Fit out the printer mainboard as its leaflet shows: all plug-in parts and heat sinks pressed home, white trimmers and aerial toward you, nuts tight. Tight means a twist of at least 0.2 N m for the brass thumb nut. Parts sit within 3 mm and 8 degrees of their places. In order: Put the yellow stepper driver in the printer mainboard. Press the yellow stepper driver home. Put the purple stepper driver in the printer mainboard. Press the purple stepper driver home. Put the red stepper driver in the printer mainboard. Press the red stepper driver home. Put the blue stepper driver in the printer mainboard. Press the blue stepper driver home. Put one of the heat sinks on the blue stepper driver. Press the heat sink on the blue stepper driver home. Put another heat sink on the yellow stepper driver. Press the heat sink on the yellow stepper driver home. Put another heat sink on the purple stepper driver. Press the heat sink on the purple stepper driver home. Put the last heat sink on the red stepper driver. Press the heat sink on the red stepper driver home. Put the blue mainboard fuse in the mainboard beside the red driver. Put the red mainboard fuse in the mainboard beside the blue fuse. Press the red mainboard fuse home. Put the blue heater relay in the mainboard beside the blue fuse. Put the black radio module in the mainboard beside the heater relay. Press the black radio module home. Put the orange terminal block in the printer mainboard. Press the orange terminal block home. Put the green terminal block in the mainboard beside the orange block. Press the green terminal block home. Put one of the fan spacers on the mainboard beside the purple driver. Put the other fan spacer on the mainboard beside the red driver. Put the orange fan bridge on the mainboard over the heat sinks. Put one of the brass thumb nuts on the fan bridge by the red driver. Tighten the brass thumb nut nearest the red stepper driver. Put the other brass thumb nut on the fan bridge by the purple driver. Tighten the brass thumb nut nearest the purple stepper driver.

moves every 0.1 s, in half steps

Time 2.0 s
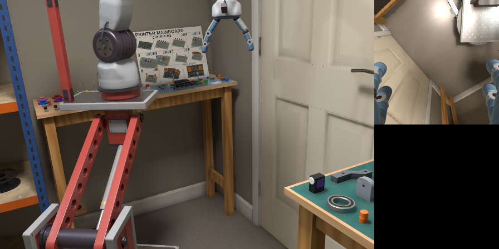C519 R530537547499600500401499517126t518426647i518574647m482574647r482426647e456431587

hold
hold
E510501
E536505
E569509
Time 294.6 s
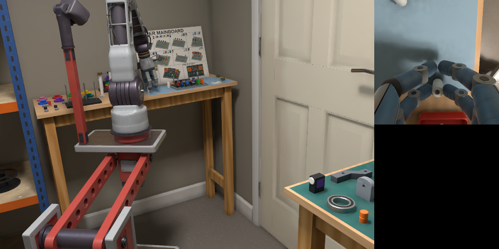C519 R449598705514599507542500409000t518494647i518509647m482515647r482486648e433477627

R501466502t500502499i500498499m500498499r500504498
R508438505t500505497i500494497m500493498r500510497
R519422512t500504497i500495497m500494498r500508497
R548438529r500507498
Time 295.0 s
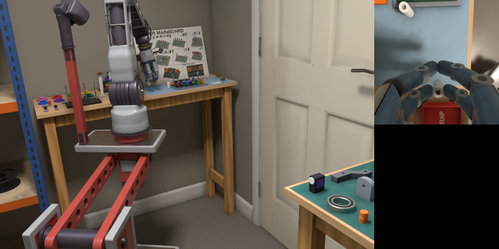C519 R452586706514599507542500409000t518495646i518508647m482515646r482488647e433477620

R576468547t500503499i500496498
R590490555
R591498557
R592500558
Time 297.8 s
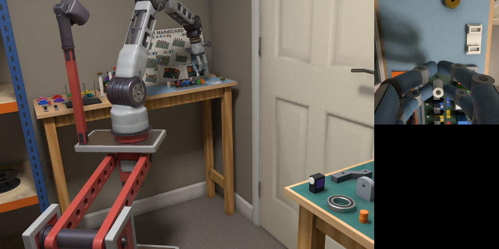C519 R514589745513599506542500409000t518495646i518508646m482515646r482488647e461493665

R500534500
R500530500
R500524500
R500516500
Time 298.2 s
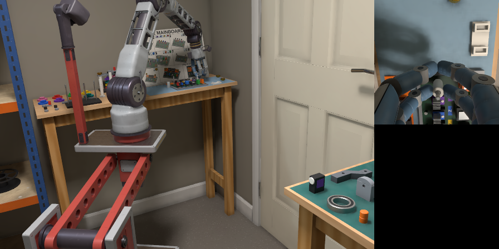C519 R514595745513599506542500409000t518495646i518508646m482515646r482488647e462495667

R500508500
hold
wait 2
Rt500501500i500498499m500495499r500505498
Rt500495500i500504500m500499499r500500499
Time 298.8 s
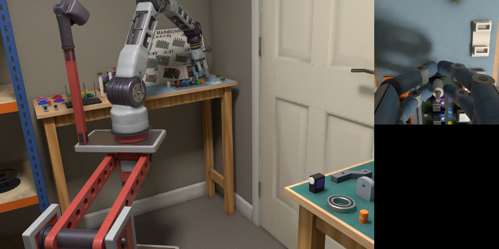C519 R514596745513599506542500409000t518494646i518508646m482515647r482488647e462495667

Rt500488501i500510501m500502500r500495500
Rt500486501i500511501m500504500r500493500
Rt500491500r500494500
Rt500496500i500504500
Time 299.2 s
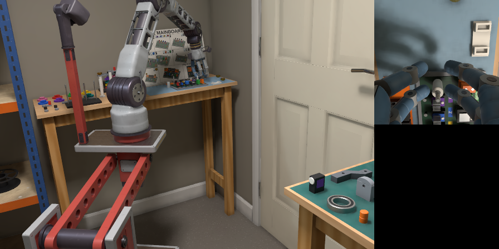C519 R514596745513599506542500409022t518481647i518519647m482519647r482481647e462495667

Rt500499500i500501500r500499500
hold
Rt500501500
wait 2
R500486500
R497470499
R487450494499500503500
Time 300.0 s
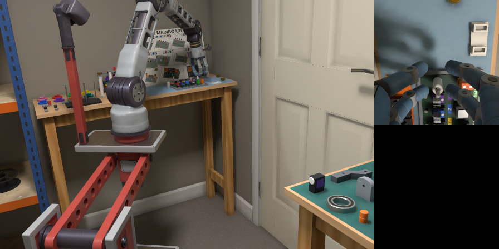C519 R514592745513599506542500409022t518481647i518519647m482519647r482481647e461494666

R471442487497500507500
R444454478497500511500
R424478472496500512500
R413492466494500513500
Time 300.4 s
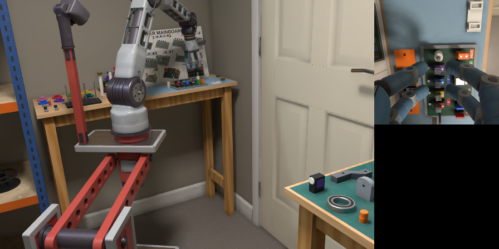C519 R503583741507600504542501409022t518481647i518519647m482519647r482481647e456489660

R412498465493500516500
R410500464493500516500
R411502466493500516500
R411502466492500514500
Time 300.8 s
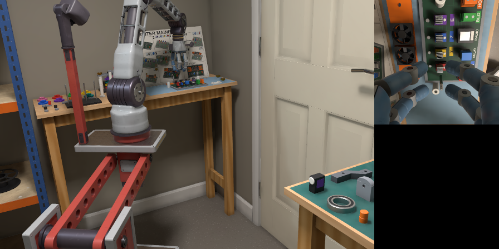C519 R483583733496600499542501409022t518481647i518519647m482519647r482481647e449485653

R414506466492500514500
R427524472494500513500
R445542480494500513500
R469544488
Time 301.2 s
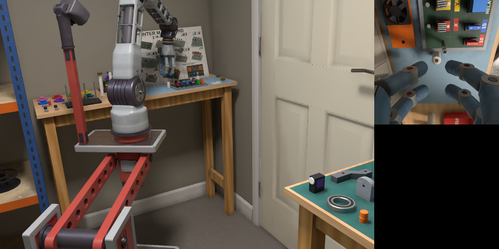C519 R467588726487599495542501409022t518481647i518519647m482519647r482481647e445483651

R490534495
R499518498
hold
hold
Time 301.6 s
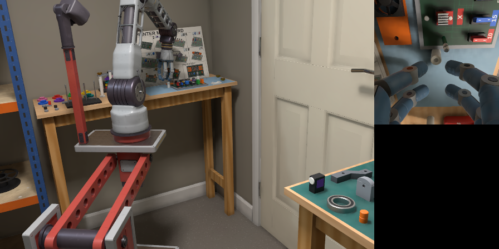C519 R466593726486599494542500409022t518481647i518519647m482519647r482481647e446484652

hold
hold
R500478500
R500456500
R500446500
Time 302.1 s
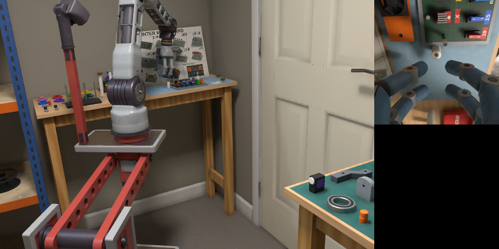C519 R466587726486599494542501409022t518481647i518519647m482519647r482481647e445483650

R500448500
R500446500
R500450500
R500470500
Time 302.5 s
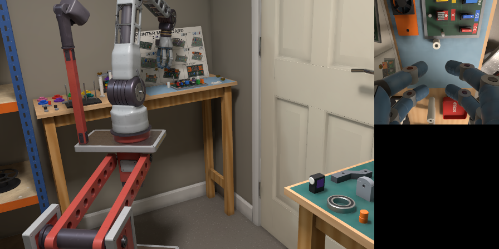C519 R466576726486599494542501409022t518481647i518519647m482519647r482481647e443482646

R500490500
hold
hold
R501516502
R501536502
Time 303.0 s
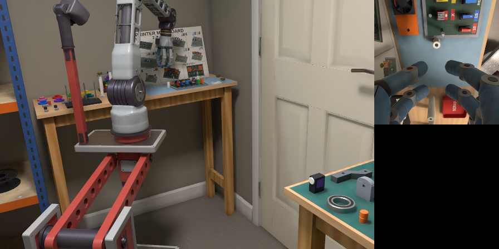C519 R466576726486599494542501409022t518481647i518519647m482519647r482481647e443482646

R501562502498500501500
R501574502
R500566500
R499542498
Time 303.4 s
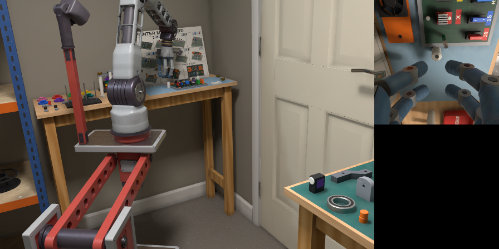C519 R466590726485599493542500409022t518481647i518519647m482519647r482481647e446484652

R500522500
hold
hold
hold
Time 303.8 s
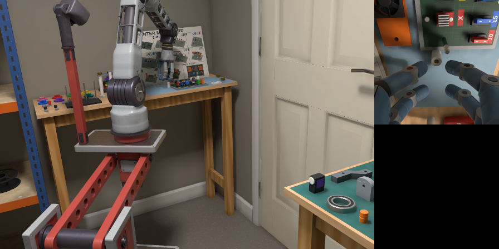C519 R466593726485599493542500409022t518481647i518519647m482519647r482481647e446484653

R500476500
R500454500
R500444500
R500448500
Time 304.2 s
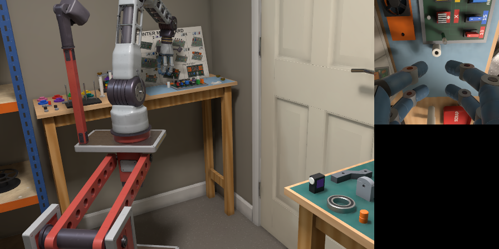C519 R466584726486599494542500409022t518481647i518519647m482519647r482481647e445483650

R500446500
R500450500
R500470500
R500490500
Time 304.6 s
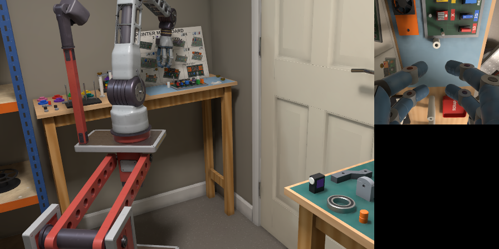C519 R466575726486599494542500409022t518481647i518519647m482519647r482481647e444482647

hold
hold
R500516500
R500536500
R500560500
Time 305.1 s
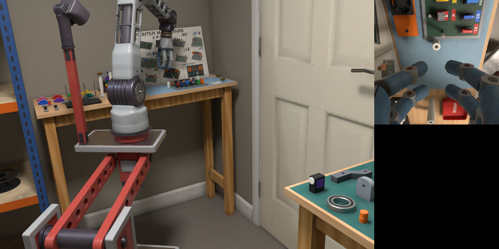C519 R466579726485599493542500409022t518481647i518519647m482519647r482481647e444482648

R500574500
R500566500
R500542500
R500520500
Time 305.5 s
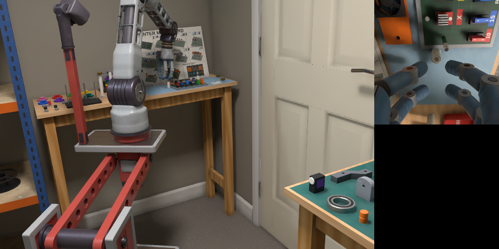C519 R466592726485599493542500409022t518481647i518519647m482519647r482481647e446484653

hold
R500500500
hold
R500496500
R500478500
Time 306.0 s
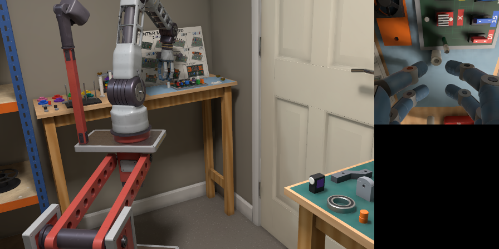C519 R466593726485599493542500409022t518481647i518519647m482519647r482481647e446484653

R500456500
R500446500
R500446500
R500448500
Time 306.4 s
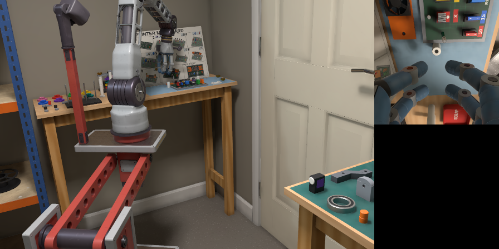C519 R466582726486599494542500409022t518481647i518519647m482519647r482481647e444483649

R500450500
R500470500
hold
hold
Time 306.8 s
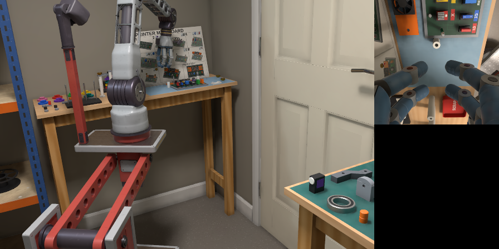C519 R466575726486599493542500409022t518481647i518519647m482519647r482481647e444482647

hold
R500516500
R500534500
R500558500
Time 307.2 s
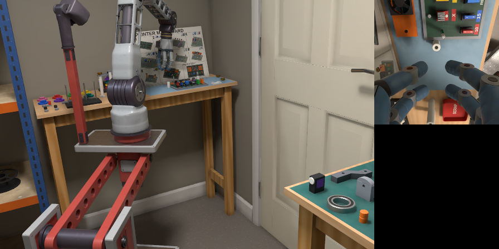C519 R466580726485599493542500409022t518481647i518519647m482519647r482481647e444482648

R500574500
R500566500
R500544500
R500522500
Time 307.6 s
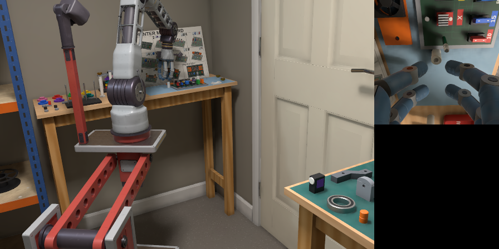C519 R466593726485599493542500409022t518481647i518519647m482519647r482481647e446484653

hold
hold
hold
R500478500
R500454500
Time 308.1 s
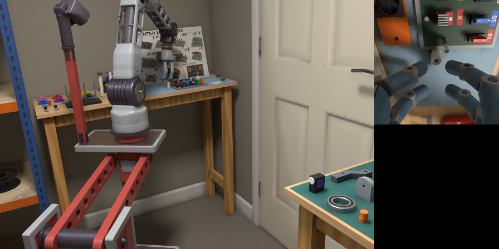C519 R466591726485599493542500409022t518481647i518519647m482519647r482481647e446484652

R500444500
R500448500
R500448500
R500450500
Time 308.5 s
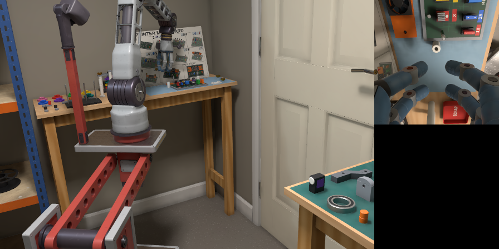C519 R466579726486599494542500409022t518481647i518519647m482519647r482481647e444482648

R500470500
R500488500
hold
hold
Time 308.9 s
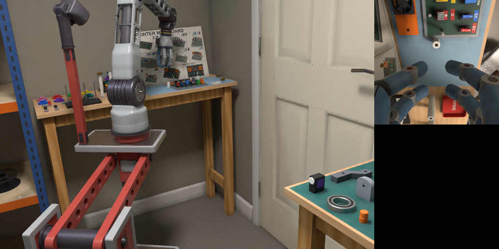C519 R466575726486599493542500409022t518481647i518519647m482519647r482481647e443482646

R500518500
R500536500
R501560502
R501574502
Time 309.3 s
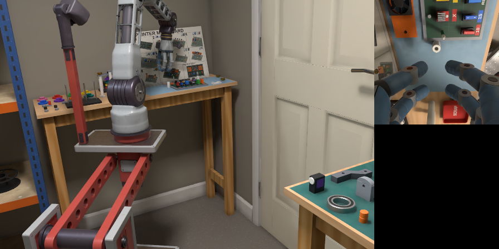C519 R466583726485599493542500409022t518481647i518519647m482519647r482481647e444483649

R500566500
R499542498
R500520500
R500506500
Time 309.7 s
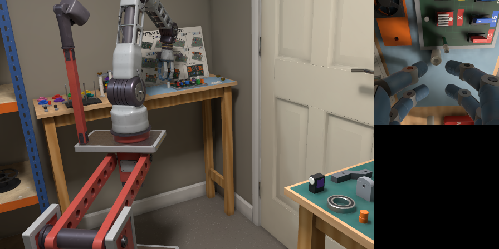C519 R466593726485599493542500409022t518481647i518519647m482519647r482481647e446484653

hold
R500500500
R500496500
R500478500
R500456500
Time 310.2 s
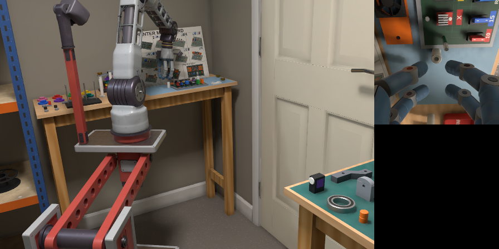C519 R466590726485599493542500409022t518481647i518519647m482519647r482481647e446484652

R500446500
R500446500
R500448500
R500450500
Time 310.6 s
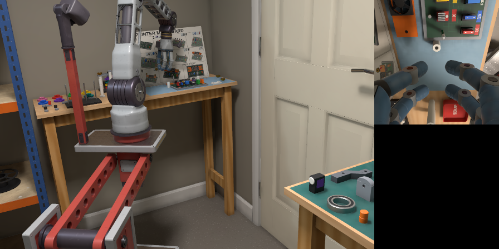C519 R466578726486599494542500409022t518481647i518519647m482519647r482481647e444482648

R499470498
hold
hold
R501516502
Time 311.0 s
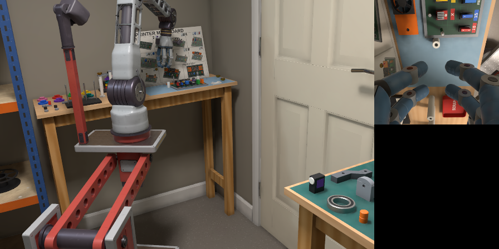C519 R466576726486599493542500409022t518481647i518519647m482519647r482481647e443482646

R501534502
R500560500
R500574500
R500566500
